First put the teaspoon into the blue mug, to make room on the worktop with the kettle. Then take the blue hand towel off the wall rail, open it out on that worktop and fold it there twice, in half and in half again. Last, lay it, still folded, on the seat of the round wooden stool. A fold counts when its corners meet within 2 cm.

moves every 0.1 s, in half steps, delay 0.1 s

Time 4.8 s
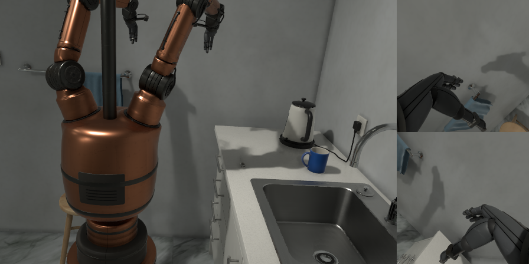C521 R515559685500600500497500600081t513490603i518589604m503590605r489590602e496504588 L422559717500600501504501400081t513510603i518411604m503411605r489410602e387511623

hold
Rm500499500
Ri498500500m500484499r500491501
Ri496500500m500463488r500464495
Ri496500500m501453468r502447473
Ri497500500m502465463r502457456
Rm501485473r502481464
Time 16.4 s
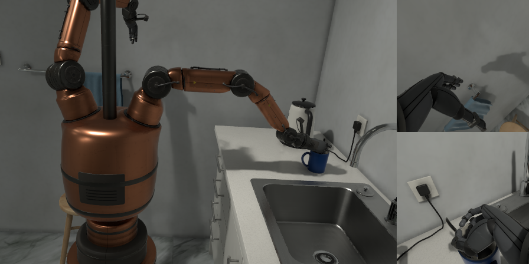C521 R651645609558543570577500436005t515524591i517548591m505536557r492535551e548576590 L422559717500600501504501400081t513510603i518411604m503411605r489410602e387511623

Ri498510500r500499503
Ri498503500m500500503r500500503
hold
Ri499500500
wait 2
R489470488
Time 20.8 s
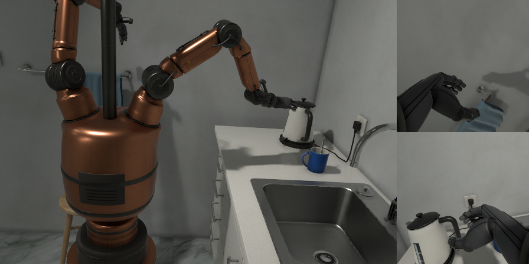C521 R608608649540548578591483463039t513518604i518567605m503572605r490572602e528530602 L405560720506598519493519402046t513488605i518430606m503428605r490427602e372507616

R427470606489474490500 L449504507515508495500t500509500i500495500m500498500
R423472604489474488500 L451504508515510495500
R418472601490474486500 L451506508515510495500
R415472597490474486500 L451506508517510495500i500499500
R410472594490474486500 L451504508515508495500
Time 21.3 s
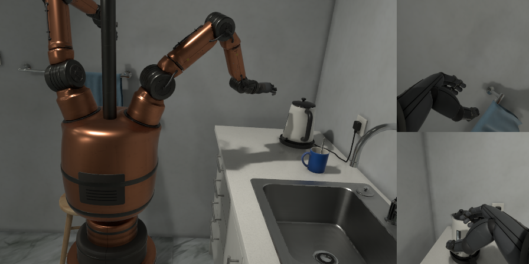C521 R589601675528552580594470486051t513508604i518572606m503572605r490572602e522525608 L393561723512595530486532406051t513492604i518428606m503428605r490428602e363508613

R407474590490474486500 L449504506514508496500
R406474586492474487500 L451504506514510496500
R405474579492474487500 L453506507515510495500
R399474577493474485500 L451506508515508495500
R395474576493474483500 L451504508515508495500
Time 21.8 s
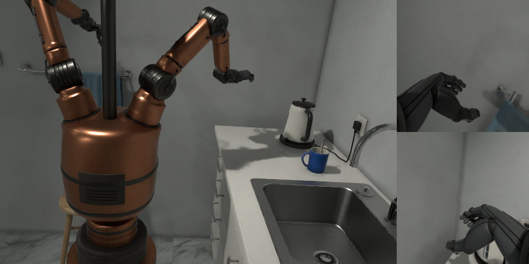C521 R563594699516557581590458512052t513507604i518572606m503572605r490572602e516522614 L380562725518589542480545413052t513493604i518428606m503428605r490428602e347513613

R392474572493474483500 L451504508517510495500
R389474569495474483500 L450504510517510495500
R386476564495474483500 L448504509515510495500
R384476559496474482500 L451504508515510495500
R381476556498474482500 L451504508517510495500
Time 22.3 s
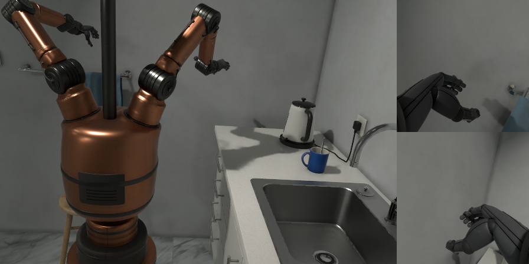C521 R529587720505560580574444538052t513507604i518572605m503572605r490572602e507520622 L365564728526580553474559423052t513493604i518428606m503428605r490428602e322533612

R380476551498474482500 L452504509517510495500
R380476547498474482500 L452504509515510495500
R379476542500474483500 L453504507515510495500
R377476537500476483500 L452504509517508495500
R374476532500476481500 L452504509517508495500
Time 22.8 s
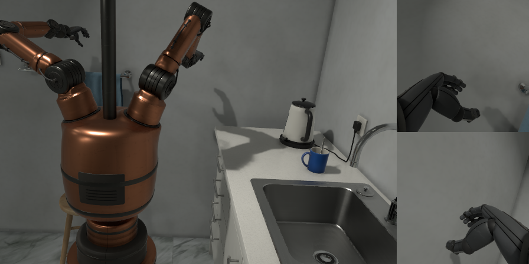C521 R498581732496561579554435553052t513507604i518572606m503572605r490572602e501520627 L353564730534572561471570434052t513493604i518428606m503428605r490428602e310553612

R372478527502476482500 L452504509515510495500
R371478523504476482500e469506527 L451504508515510495500
R371478518503476484500e468506525 L452504509517510495500
R372478514503476484500e462504525 L457504508514508496500
R368478507504476482500e458502523 L473504505508506496500
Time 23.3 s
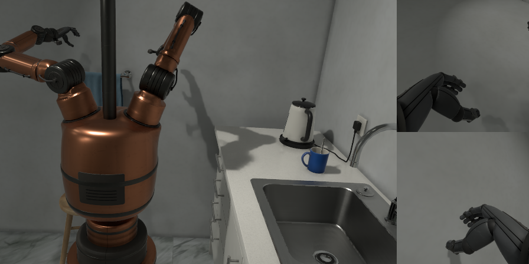C521 R463575739489561578529427561052t513507604i518572605m503572605r490572602e491521634 L339565732542560568469580448052t513493604i518428606m503428605r490428602e307576616

R368478501504478482500 L491500501503502499500
R370480495506478483500
R372480489508478484500
R372480485507478486500
R369478482507478486500
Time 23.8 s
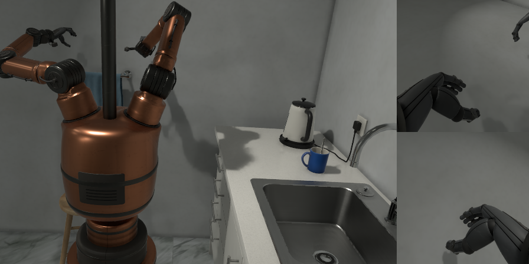C521 R427570739482560578503421561052t513507604i518572606m503572605r490572602e478521640 L335566733544558569469582451052t513493604i518428606m503428605r490428602e308580617

R370480478507478486500
R381482477507480486500
R427488485505488491500
R477496494
hold
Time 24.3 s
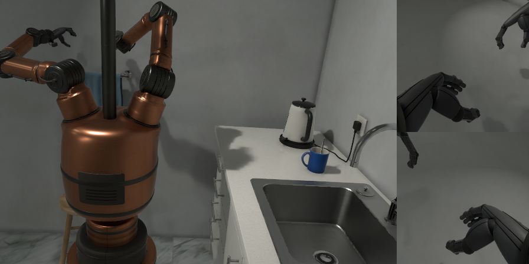C521 R395565733476557578483418555052t513507604i518572605m503572605r490572602e464523642 L335566733544558569469582451052t513493604i518428606m503428605r490428602e308580617

hold
hold
hold
hold
L500498500
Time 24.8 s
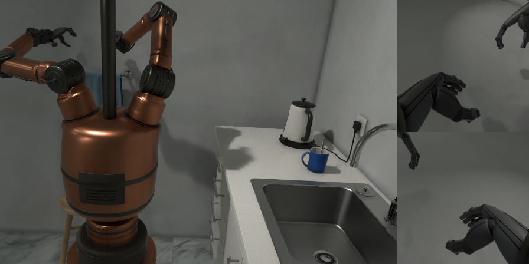C521 R395565733476557578483418555052t513507604i518572606m503572605r490572602e464523642 L335566733544558569469582451052t513493604i518428606m503428605r490428602e308580617

hold
hold
hold
R500502500 L501502498
R503512499e506516502 L501512498e499508497
R503524499e506530502 L500524500e499520497
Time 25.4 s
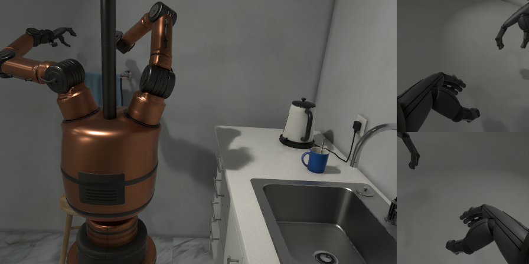C521 R395566733476557578483418555052t513507604i518572605m503572605r490572602e465524643 L335567733544558569469582451052t513493604i518428606m503428605r490428602e307581617

R500536500e502538501 L500536500e500534500
R498544499e499542502 L500544500e500544500
R498552499e499546504 L498552499e500550500
R500546500e499542502 L501546498e500546500
R502538501e500538500 L503538499e500540500
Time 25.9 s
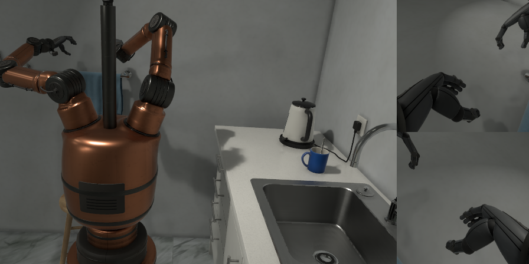C521 R395579734476557578483418555052t513507604i518572605m503572605r490572602e465536643 L335579733544558569469582451052t513493604i518428606m503428605r490428602e307593617

R503538499e500538500 L501538498e500538500
R501536498e501538498 L500536500e500536500
R500538500e501540498 L500538500e500538500
R500538500e501540498 L500538500e500540500
R501542498e500542500 L501542498e500542500
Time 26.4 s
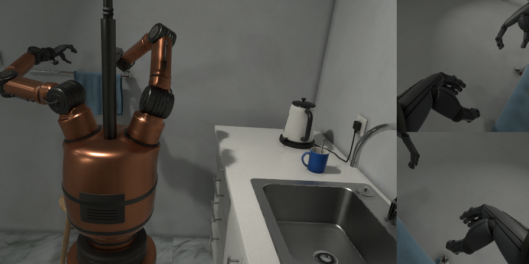C521 R395590734476557578483418555052t513507604i518572605m503572605r490572602e465546643 L335590733544558569469582451052t513493604i518428606m503428605r490428602e307603617

R501542498e500542500 L501542498e500544500
R500540500e500542500 L500540500e500542500
R500538500e500540500 L500538500e500540500
R501538498e501540498 L502538501e500538500
R501534498e501540496 L501534498e500538500
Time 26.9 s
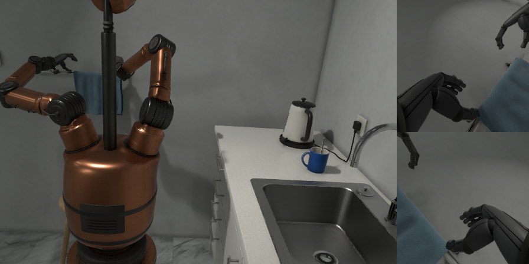C521 R395600734476557578483418555052t513507604i518572605m503572605r490572602e465556643 L335600733544558569469582451052t513493604i518428606m503428605r490428602e307613617

R500524500e502532494 L501522498e500530500
R500510500 L500510500e501516498
Le501502503
hold
hold
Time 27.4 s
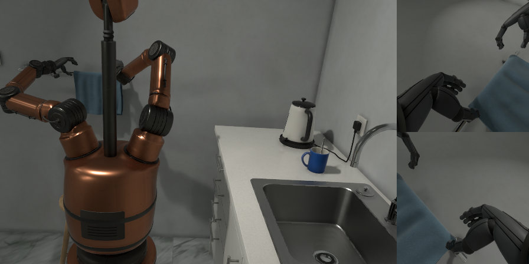C521 R395604733476557578483418555052t513507604i518572605m503572605r490572602e465562642 L335604733544558569469582451052t513493604i518428606m503428605r490428602e307619617

hold
R496516518 L512514515
R492530535 L523528531502500501500
R491534544 L525532538
R491528537 L520528533
R492522529 L519522524
